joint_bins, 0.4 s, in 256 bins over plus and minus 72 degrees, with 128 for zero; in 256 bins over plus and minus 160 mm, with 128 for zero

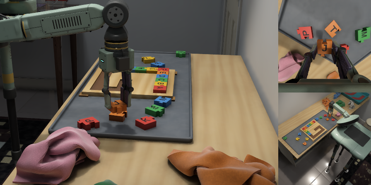R joints 86 97 -80 92 -82 100 -120, 639 -349 87, 0 0 -100, 80 59 0, 42. Torso joints 556. Base. Camera 826 -1457 517, -11 93 -34, 99 12 1

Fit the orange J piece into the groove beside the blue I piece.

129 129 128 141 131 126 159 69 128 128 128 128
